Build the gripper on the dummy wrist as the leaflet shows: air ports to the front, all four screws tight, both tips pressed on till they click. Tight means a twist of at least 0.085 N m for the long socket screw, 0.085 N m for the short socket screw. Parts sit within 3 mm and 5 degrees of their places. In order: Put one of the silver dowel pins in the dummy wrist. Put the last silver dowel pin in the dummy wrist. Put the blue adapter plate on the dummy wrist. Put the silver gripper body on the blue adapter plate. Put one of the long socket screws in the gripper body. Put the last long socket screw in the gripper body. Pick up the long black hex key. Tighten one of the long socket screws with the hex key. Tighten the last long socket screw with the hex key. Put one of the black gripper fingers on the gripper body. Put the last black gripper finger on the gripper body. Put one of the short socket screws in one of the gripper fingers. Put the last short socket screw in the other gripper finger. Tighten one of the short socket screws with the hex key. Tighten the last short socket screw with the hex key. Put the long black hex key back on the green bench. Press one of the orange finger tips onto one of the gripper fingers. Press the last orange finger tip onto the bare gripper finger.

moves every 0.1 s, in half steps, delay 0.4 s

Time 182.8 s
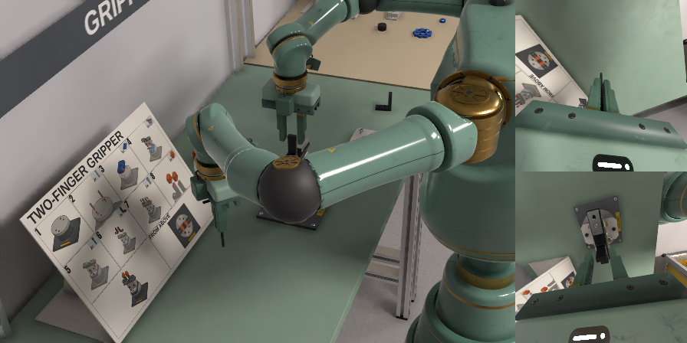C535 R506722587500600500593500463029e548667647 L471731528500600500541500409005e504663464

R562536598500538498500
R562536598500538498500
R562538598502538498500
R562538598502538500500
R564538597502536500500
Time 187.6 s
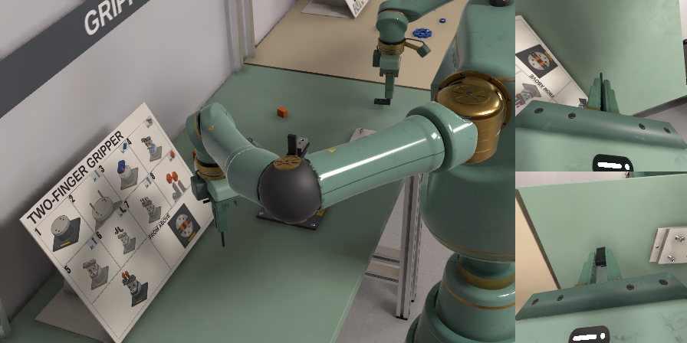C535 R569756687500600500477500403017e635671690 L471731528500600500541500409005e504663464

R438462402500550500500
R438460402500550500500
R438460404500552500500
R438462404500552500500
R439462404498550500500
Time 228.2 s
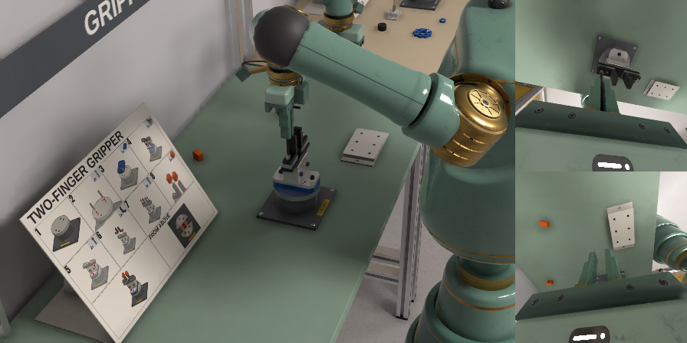C535 R534723655500600500593500463016e598656689 L503716581500600500536500593005e503629516

L500510500502502500500
L500506500500510500500
L500502500500532502500
L500502500500556502500
L500502500502584500500
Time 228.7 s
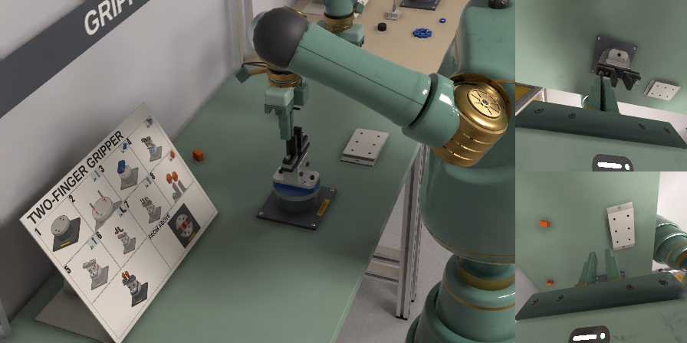C535 R534723655500600500593500463016e598656689 L503717582501600500537500593005e503630516

L500502500502606500500
L500502500500616500500
L500502500500618502500
L500502500502618502500
L500502500502618500500
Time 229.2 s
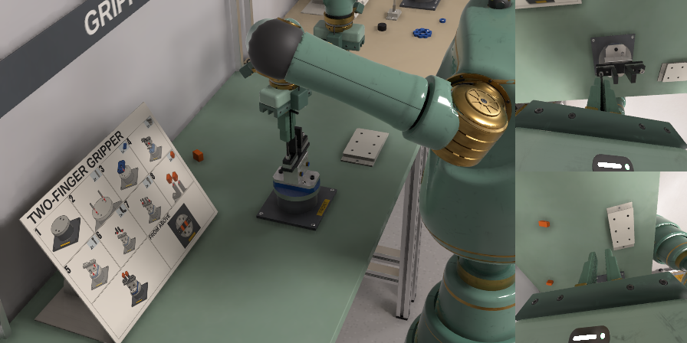C535 R534723655500600500593500463016e598656689 L503718581500600500571500570005e500635514

L500502500500620500500
L500502502500620500500
L500502500500618502500
L500502500502618502500
L500502500502618500500
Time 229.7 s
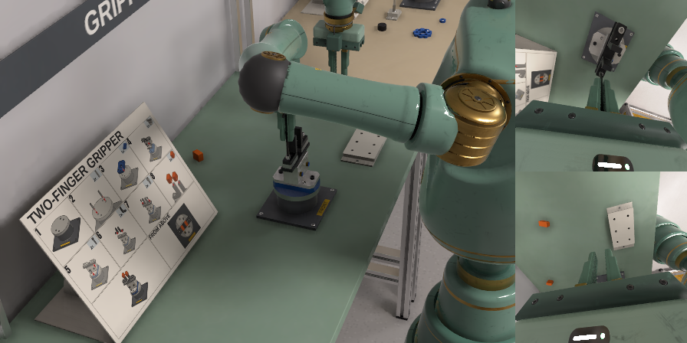C535 R534723655500600500593500463016e598656689 L503718581500600500595500468005e496647511

L500502500500618500500
L500502500500618500500
L500502500502618500500
L500502500502618500500
L500502500502618502500
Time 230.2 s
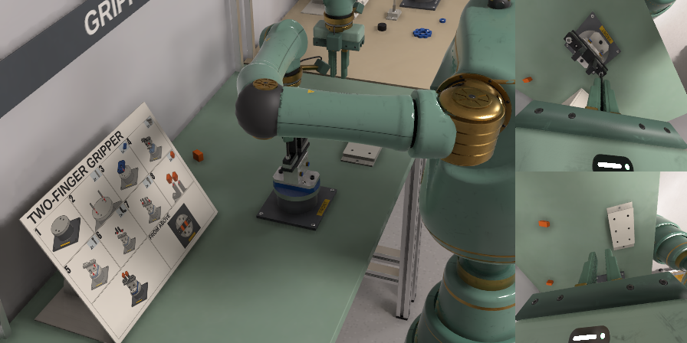C535 R534723655500600500593500463016e598656689 L503718582500600500513500401005e494658510

L500502500500618502500
L498500500500610500500
L498496500500566500500
L500490500502514502500
L500490500502472502500
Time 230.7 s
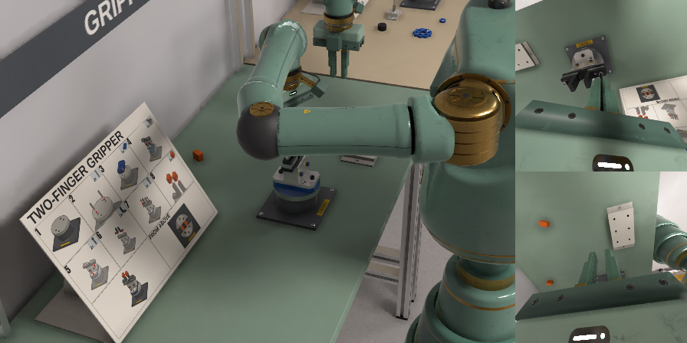C535 R534723655500600500593500463016e598656689 L503718582500600500416501445005e494668510

L500492500500444500500
L500496500500416500500
L500498500500394500500
L502498498500384498500
L502498498500384498500
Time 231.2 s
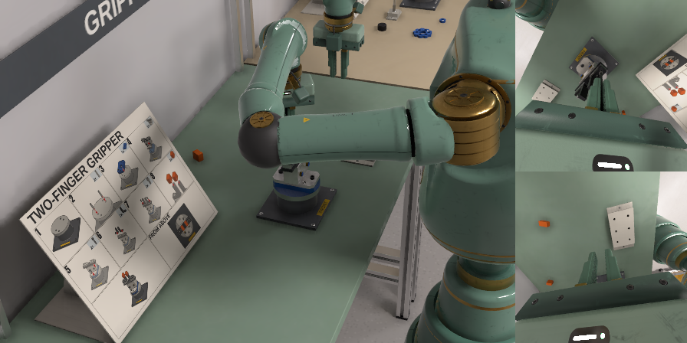C535 R534723655500600500593500463016e598656689 L503717582500600501401500483005e494671510

L500498500500384500500
L500498500500384500500
L502498500500384500500
L502498500500382500500
L500498500500382500500
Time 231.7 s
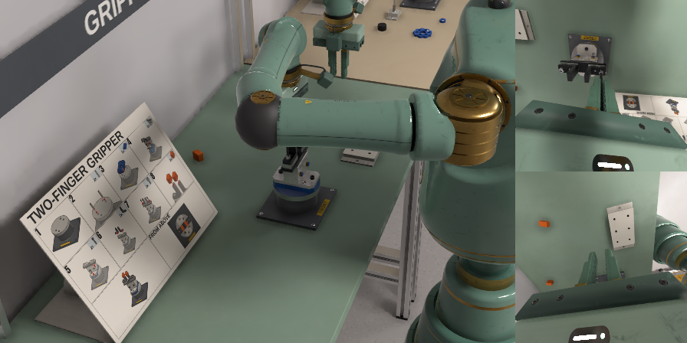C535 R534723655500600500593500463016e598656689 L503716582501600500458501409005e494661509

L500498498500384498500
L502498500502384498500
L502498500500384500500
L502498500500384500500
L502498500500384498500
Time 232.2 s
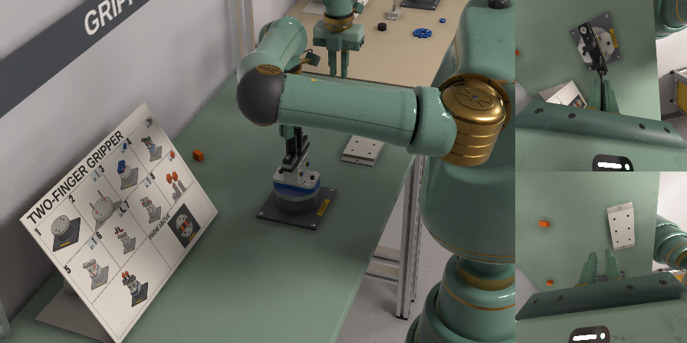C535 R534723655500600500593500463016e598656689 L503716582500600500563500423005e495650510

L502498498500384498500
L500498498500384500500
L502498500500384500500
L502498500500392500500e523456517
L502498500500434500500
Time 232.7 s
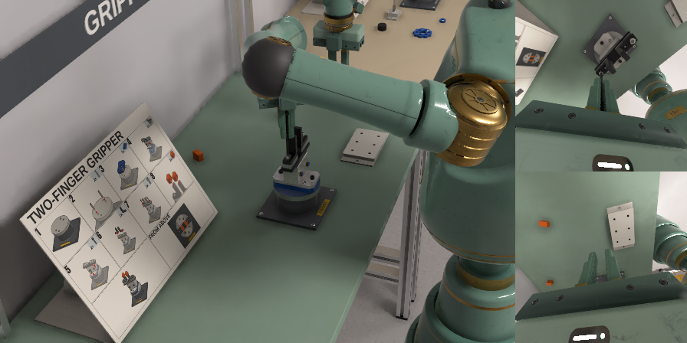C535 R534723655500600500593500463016e598656689 L503716582500600500597499522005e499639513

L500498500500476500500
hold
hold
hold
L502504500500500498500
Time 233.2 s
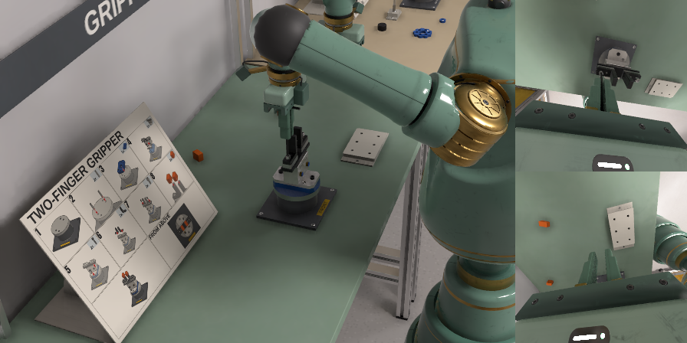C535 R534723655500600500593500463016e598656689 L503716582500600500538500592005e504628517

L502510498
L500510498500504500500
L500504500500510500500
L500500500500532500500
L500500500500556500500
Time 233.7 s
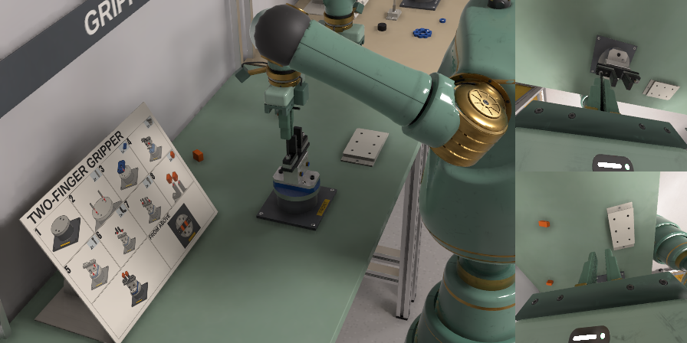C535 R534723655500600500593500463016e598656689 L503717582501600500536500593005e504629517

L500500500502584500500
L500502498502606502500
L500502500502614502500
L500500500500616500500
L500500500500618500500e488536488
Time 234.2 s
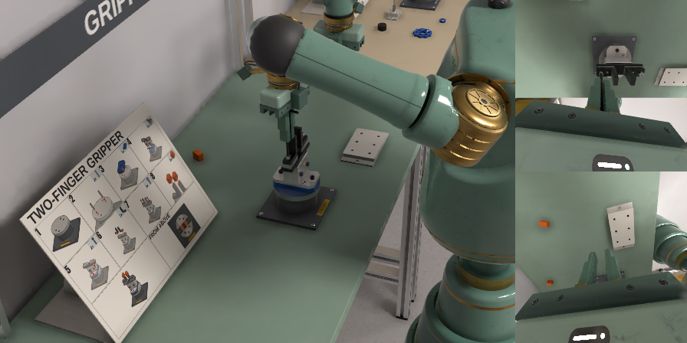C535 R534723655500600500593500463016e598656689 L503718581501600499564500577005e502632516

L500502500502618500500
L500502500502616502500
L500500500502616502500
L500502500502618500500
L500502500500618500500
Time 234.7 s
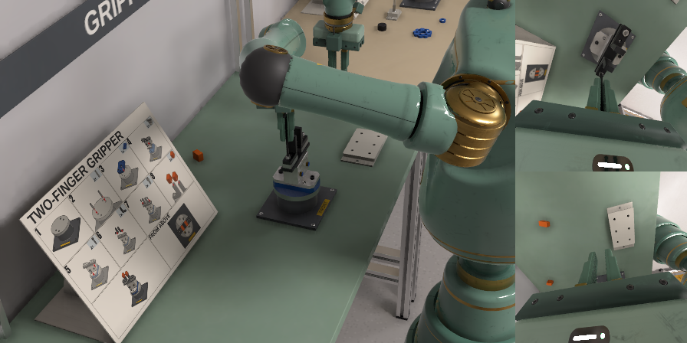C535 R534724655500600500593500463016e598657689 L503718581501600500597499478005e497643512

L500502500500616502500
L500502500502616502500
L500502500502618500500
L500502500502618500500
L500502500502616500500
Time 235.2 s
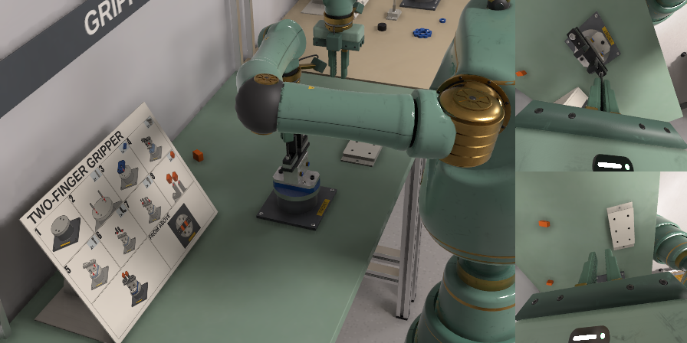C535 R534723655500600500593500463016e598657690 L503718582501600500523499403005e495655510

L500502500502616502500
L500502500502618502500
L500500500500610502500
L500496500500562500500
L500490500500510500500
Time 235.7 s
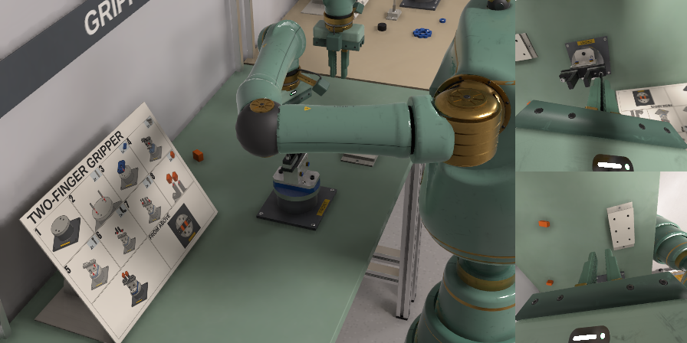C535 R534723655500600500593500463016e598657689 L503718582501600500423501436005e494666509

L500490498500472502500
L500494498500444502500
L500496500500416500500
L502498500500394498500
L502498500500386498500
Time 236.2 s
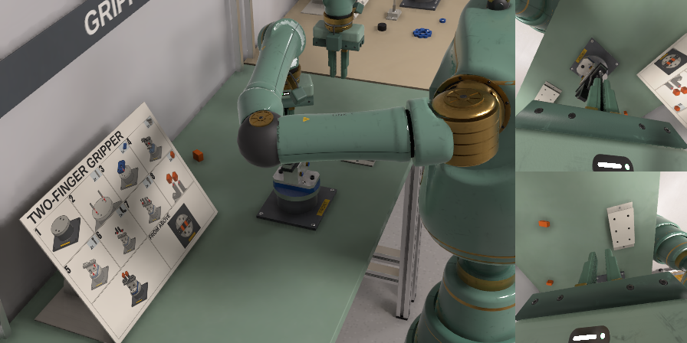C535 R534723655500600500593500463016e598657689 L503717582501600500401501488005e494671510

L502498500500384500500
L500498500500384500500
L502498500500384500500
L502498500498382498500
L502498498498382498500
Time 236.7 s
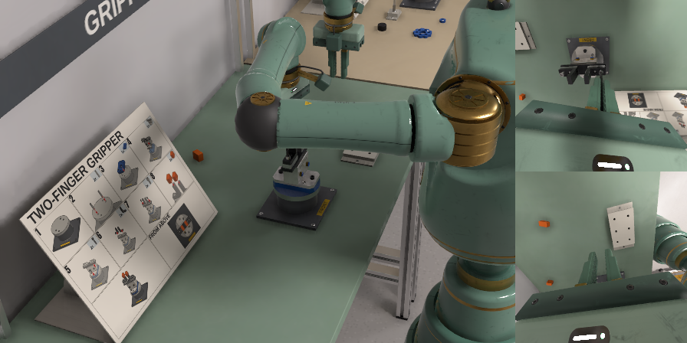C535 R534723655500600500593500463016e598657689 L503717582501600500448501415005e494662509

L500498498500384500500
L502498500500384500500
L502498500500384498500
L502498500500384500500
L500498500498384500500
